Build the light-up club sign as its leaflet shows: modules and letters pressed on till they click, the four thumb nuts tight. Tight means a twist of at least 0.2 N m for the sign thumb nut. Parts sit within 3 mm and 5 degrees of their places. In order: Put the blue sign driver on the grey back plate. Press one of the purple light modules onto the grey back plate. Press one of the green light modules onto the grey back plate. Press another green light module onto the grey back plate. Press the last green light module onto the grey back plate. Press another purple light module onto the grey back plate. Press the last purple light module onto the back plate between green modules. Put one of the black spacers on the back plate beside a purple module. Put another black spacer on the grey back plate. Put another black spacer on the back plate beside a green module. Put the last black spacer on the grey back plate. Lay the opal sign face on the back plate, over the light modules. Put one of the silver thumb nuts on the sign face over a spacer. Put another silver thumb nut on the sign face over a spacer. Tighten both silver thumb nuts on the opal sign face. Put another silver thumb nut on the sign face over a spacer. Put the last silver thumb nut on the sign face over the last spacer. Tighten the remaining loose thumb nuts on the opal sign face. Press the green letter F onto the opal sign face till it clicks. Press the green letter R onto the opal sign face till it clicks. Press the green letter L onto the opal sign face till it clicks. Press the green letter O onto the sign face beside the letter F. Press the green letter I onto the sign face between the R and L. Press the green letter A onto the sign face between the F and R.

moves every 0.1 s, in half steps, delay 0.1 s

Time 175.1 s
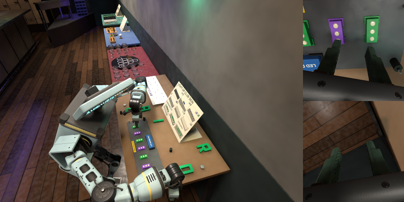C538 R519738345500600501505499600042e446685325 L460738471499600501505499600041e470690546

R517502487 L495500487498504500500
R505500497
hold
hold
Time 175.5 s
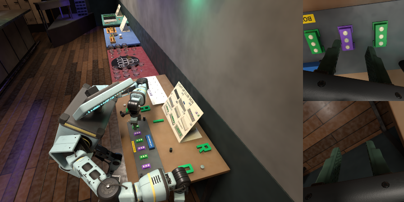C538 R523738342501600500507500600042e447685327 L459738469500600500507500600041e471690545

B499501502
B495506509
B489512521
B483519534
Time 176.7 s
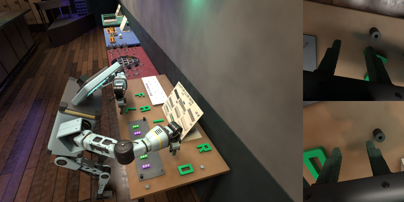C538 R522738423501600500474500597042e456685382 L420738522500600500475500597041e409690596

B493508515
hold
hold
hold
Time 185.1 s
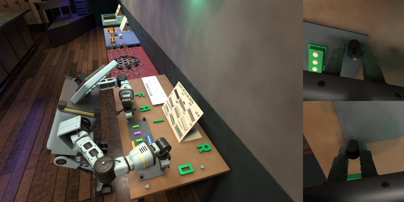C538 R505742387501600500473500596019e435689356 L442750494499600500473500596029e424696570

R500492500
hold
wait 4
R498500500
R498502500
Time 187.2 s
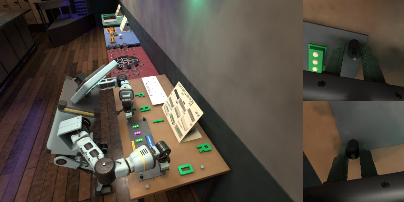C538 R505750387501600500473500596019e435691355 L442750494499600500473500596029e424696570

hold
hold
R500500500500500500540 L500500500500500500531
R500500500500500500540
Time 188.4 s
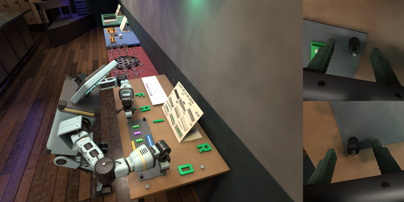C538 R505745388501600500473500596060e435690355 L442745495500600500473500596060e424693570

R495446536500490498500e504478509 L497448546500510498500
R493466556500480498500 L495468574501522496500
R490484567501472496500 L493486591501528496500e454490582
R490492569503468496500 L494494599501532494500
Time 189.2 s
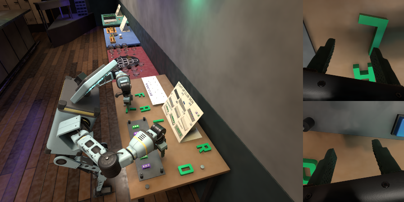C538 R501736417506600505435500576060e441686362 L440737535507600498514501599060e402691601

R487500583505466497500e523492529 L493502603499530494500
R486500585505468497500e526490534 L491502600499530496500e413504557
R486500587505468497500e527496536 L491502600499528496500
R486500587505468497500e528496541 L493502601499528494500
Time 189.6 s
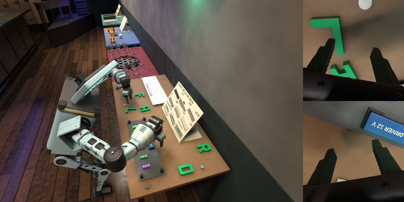C538 R498736436506599509418500558060e447684369 L438737557510599495536501593060e382693614

R486504589505466497500e529498545 L493506603499528496500
R485502591505466497500e529494549 L493504603499528496500
R485502591504466499500 L493504603499528496500
R485502591504466499500 L491504602499528496500
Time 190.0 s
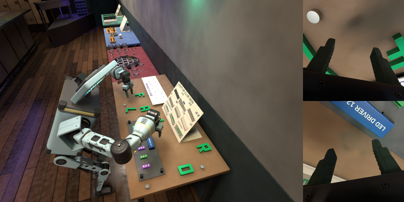C538 R495736454506599513407500537060e453684380 L437738577512599492553501585060e364695621

R485504591506468499500 L491506600499528496500
R485502591506468499500 L493504601497528495500
R483502590506466499500e523500566 L493504603497526495500
R483504590506466499500e520500570 L491504602497526495500
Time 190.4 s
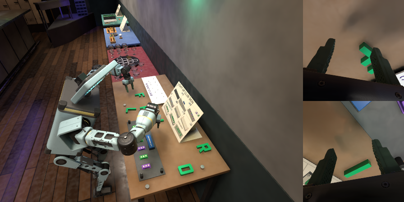C538 R492737474502598518401499513060e459685394 L435739599513598487569501572060e353696622

R486502589504468499500e516502569 L491504600499528496500
R483502590506468499500e515504575 L491504600499528496500
R483502590506466499500 L491504602496528497500
R484502587506466499500 L491502602496530497500
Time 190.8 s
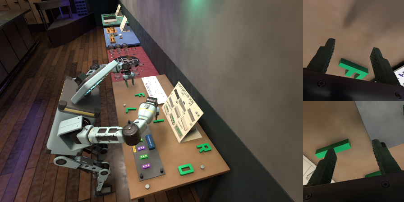C538 R488737496496597522401500484060e462686410 L433740625512597480584501554060e350696623

R484502589506468501500 L491502602496528497500
R485502591504472501500 L491502600498522498500e531492498
R485502583504478501500 L492502588498518498500
R487500563502486500500 L494500568500512500500
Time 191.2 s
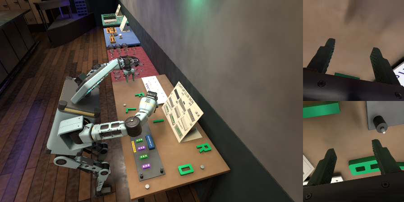C538 R485737515491597524406500465060e462688428 L431740645510596475592500540060e357696622

R492500537502492500500 L497502542502506500500
R499500516 L501500516
L502498502
R500500500
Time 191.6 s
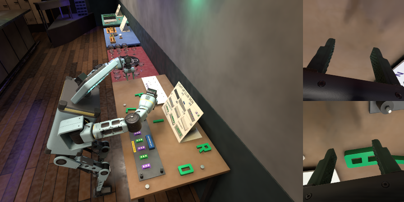C538 R484737518490597524407500463060e461689433 L431740649510597476592500538060e360696622

hold
B501501499
B503505498
B507512495
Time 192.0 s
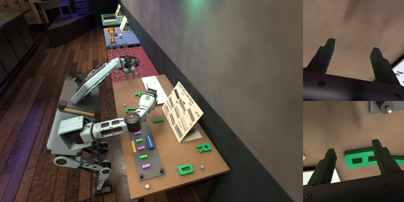C538 R485737519490596525407500463060e462689434 L432740650510597477593500538060e361696622

B511518493
B514523491
B516527489
B518530487
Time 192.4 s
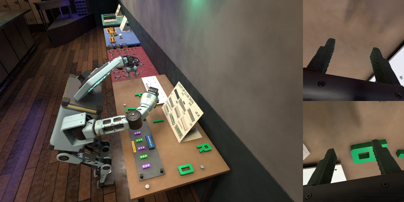C538 R489737526491596525406500466060e463689441 L441740659509597476594500535060e368696633

B519533486
B520534486
B520535486
B520534486
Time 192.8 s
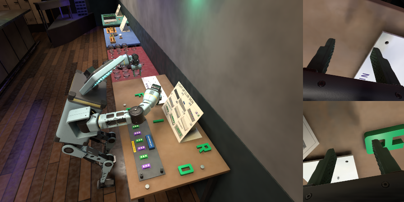C538 R496737537492596525405500470060e467689453 L454740672508597476595500531060e379696648

B519532486
L500500500 B517528488
B514524490
B512519492
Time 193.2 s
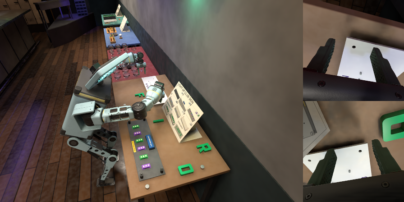C538 R502738545493597525404500474060e470689463 L464741682507597475596500527060e390696661

B509514494
B505509496
hold
hold
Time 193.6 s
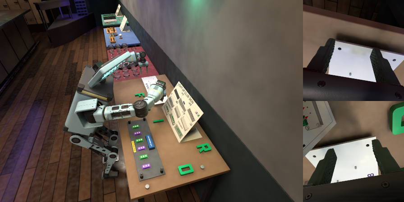C538 R504738548493597525403500475060e471689466 L467741684506597475596500526060e394696666

hold
hold
hold
hold
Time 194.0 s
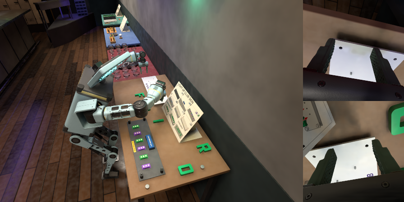C538 R504738547493596525403500475060e471689466 L467740684507597475596500526060e393696665

hold
R502510502500500500514 L503506496500500500515
R501520504 L505514495
R501526506 L505520495
R501528504 L505520495500498500500
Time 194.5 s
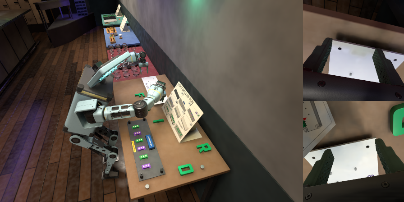C538 R504741548493596525403500475074e471691467 L468743683507597475596500526075e394696665

R502526502 L505518495
R502526502 L503518496
R501530504 L500528498
R499536504 L500536498
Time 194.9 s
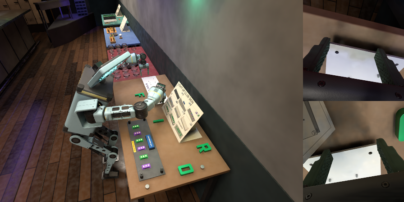C538 R504747549493596525403500475074e471695468 L469748682507597475596500527075e394698665

R499532504 L501530496
R499520506 L501520494
R498508508 L502510492
R496504509 L502504490
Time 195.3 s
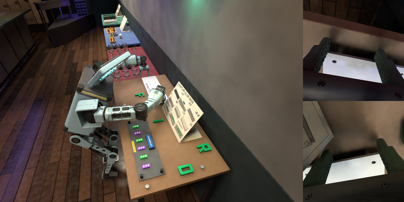C538 R504752550493596525403500475074e471697469 L469753681507597475596500527075e393700665

R496502509 L504500491
R498500510 L504500491
R498500512 L504500489
R495500515 L507500487
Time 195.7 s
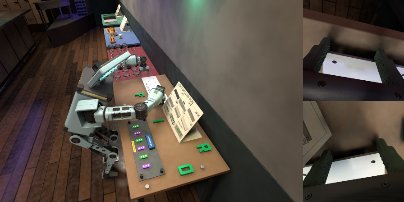C538 R504752551493597524403500474074e471698470 L469753680507597476596500527075e393700665

L507500485
hold
hold
R492500517504498501500 L510500484496502497500
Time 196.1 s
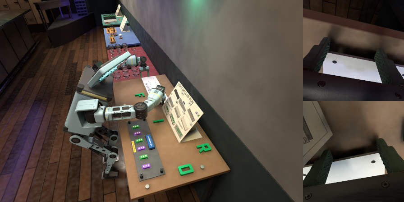C538 R504752551493597523403500474074e471697471 L469753680506597477596500527075e393700665

R492498519504496501500 L510498482
R492492521e497492505 L510492482496504499500
R490488520 L510486482
R490486518
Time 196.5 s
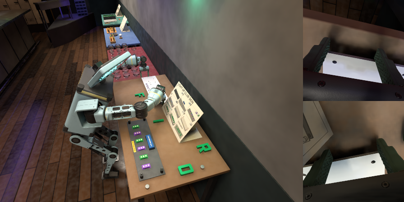C538 R504752551493597522403499474074e471696472 L469752680506597477596500526075e393699665

R490490518
hold
hold
R492478519 L508480481
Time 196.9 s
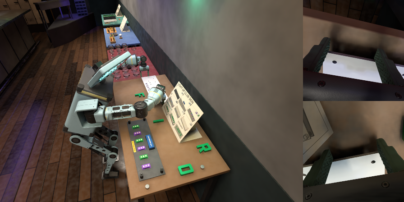C538 R504751551493597522403499474074e471696472 L469752680506597478596501526075e393699665

R488460518 L506462479
R474446509 L492448470
R457442499 L476442460
R437446487e501468445 L454448447
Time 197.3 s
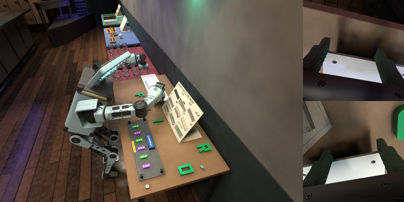C538 R501742549493597522403499474074e471691468 L465742678506597478596500527075e389697667

R422458474 L440460434
R421468459 L439470420
R431474449 L450476408
R450480436 L466482397
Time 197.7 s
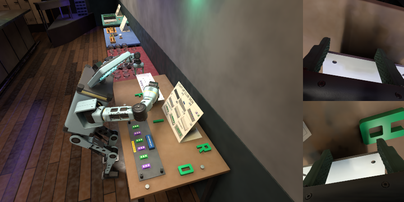C538 R487736537494597522403500474074e470687450 L451736666506597479596500527075e372695669

R466484430e483500413 L482488388
R477490426e477500412 L493492384
R485494425e473502415 L502494382
R489494424 L506496383
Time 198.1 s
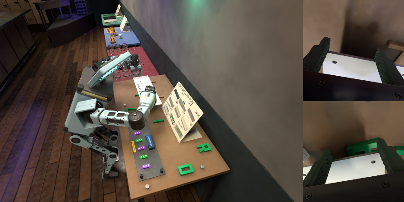C538 R483734516494597522403500474074e465686431 L448735646506598479596500526075e369694669

R489496424 L506498381
R489496424 L506498381
R491496425 L506498381
R491496425e453506431 L506498383e547498498
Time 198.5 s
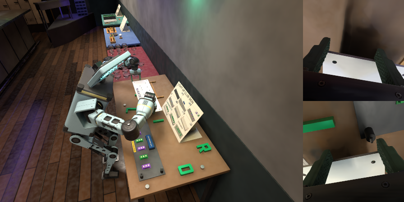C538 R483734493494597522403499474074e456689413 L448735622505598479597500526075e376695669

R491496425e449506432 L504498380e552494494
R491496425e446506438 L504496382
R491498425 L504496380
R491498425508496502500 L506496383
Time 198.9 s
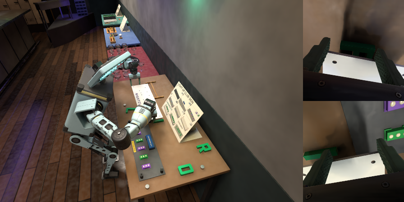C538 R483734474494597522403499474074e444690399 L448735604505598479597500526075e389694667

R491496427 L506496383491502496500
R491496427 L504496382
R491498427 L504496382e590496461
R491500425 L506496383e594490450
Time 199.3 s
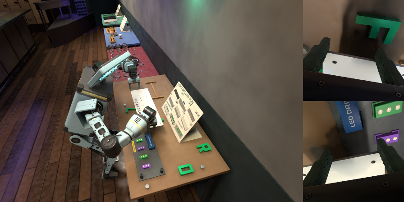C538 R482734453494597522403499474074e431692389 L448735583505598479597500526075e406694660

R493498427 L506496383e593492444
R493498427 L506498383e590494439
R493496427 L506496383e588492428
R493498427 L506496383
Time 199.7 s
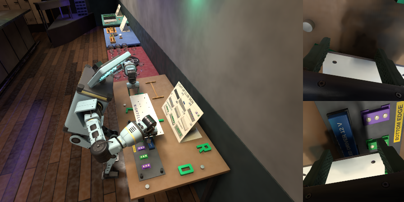C538 R482734432494597522403499475074e419693383 L448735562505598479597500526075e425691648

R493500427 L506496383
R493498427 L508494383
R493498427 L508494383491502496500
R495498427 L506494383e557488404
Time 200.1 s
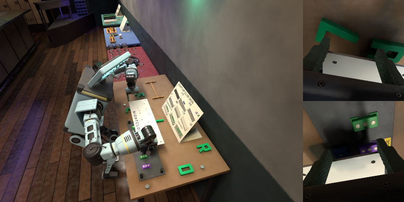C538 R482734408494597522403499475074e412694381 L448735538505598479597500526075e440690629

R495500427 L506494383
R495500427 L508494383
R497500428 L506496383
R497500428 L506496383
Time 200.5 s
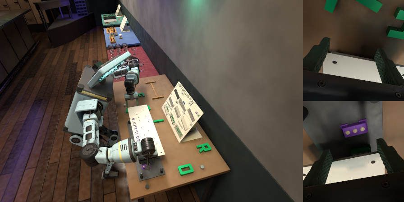C538 R482735390494597522403500475074e409694380 L447736520505598479597500526075e449688609

R496502432 L507500385
R496514448 L508510404e513502419
R497524473 L505520427
R498526498 L506520452
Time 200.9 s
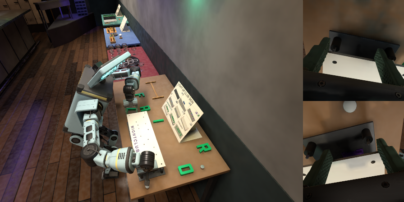C538 R481738374494597522403500475074e411695380 L447739504505598480597500525075e452689592

R499522516 L506516471
R499514524 L506510479
R499506524 L506502479
hold
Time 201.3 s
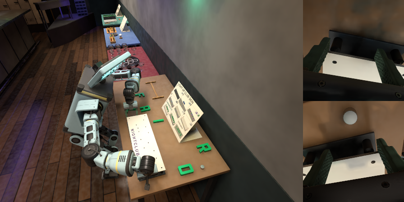C538 R481742373494597522403500475074e410695380 L447742503505598479597500525075e453691591

hold
hold
R500500529510492502500 L502496480491498496500
R500502531510490502500 L498498481
L500498482
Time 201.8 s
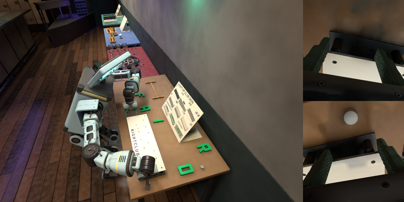C538 R482742373494597522403500474074e411695380 L446743503505598479596500526075e453691591

R499500526
hold
L506494479
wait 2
R499500524 L503494478493500496500
R499502524508492502500 L501494476
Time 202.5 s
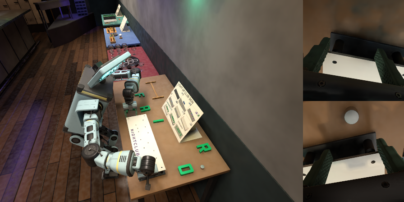C538 R482743374494597522404500474074e411695380 L446743503505598480596500527075e453691591

R499504524 L503496476491500496500
R497506524 L506500479
R497506526 L506500479
L506500479
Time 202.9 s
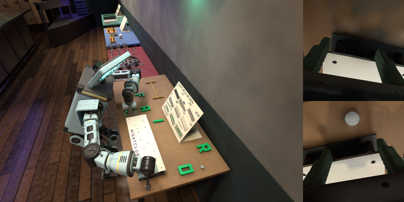C538 R482744373494597522404500473074e411695380 L445744503505598479596500527075e453691591

R499502524
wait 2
R497498524
L506496479
R497494524 L506492479
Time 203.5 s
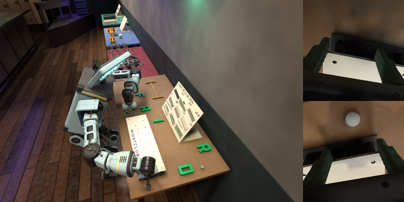C538 R482744373494597522404500473074e411695380 L445744503506598479596500527075e453691591

R497488524 L506488479
R499486524 L506484479
R499488526 L506484479
hold
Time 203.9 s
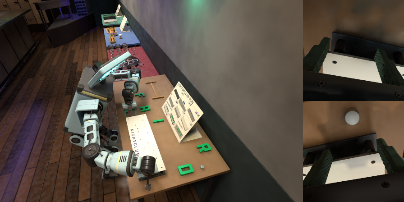C538 R482742373494597522404500473074e411695380 L445742503505598479596500527075e453691591

hold
R497498524
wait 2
R499502526 L508496479
R499504526 L510500482
R499506526 L510504482
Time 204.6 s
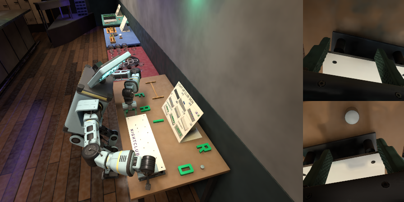C538 R482742373494597522404500474074e411695380 L446743503505598479596500527075e453691591

R497508526 L508504479
R497506524 L506502479
R497504524 L506500479
hold
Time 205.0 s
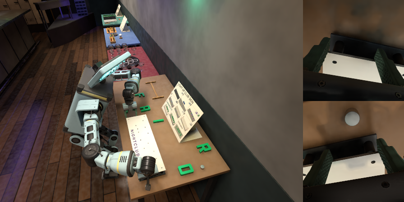C538 R482744373494597522404500474074e411695380 L446745503505598479596501527075e453692591

hold
hold
R499502526 L506498479
R499506526 L506502479
R497508524 L506502479
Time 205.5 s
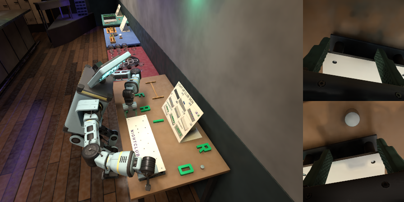C538 R482745374494597522404500474074e411696380 L446746503505598479596501527075e453693591

R497508524 L506502479
hold
hold
R499500526
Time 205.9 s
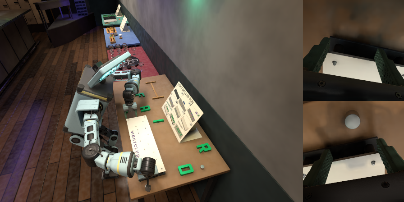C538 R482746373494597522404500474074e411696380 L446747503505598479596501527075e453694591

hold
L508494479
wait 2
R497500526 L506496479
R497502524 L506498481
R500502518 L505498487
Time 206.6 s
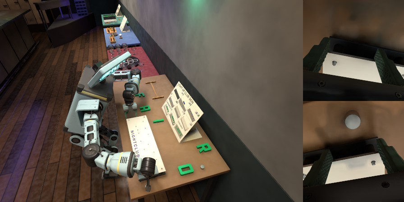C538 R482747373494597522404500474074e411696380 L446747503505598479596501527075e453694591

R501502513 L504496493
R501500504 L502496500
R503498495 L498496508
R504490489 L498490512
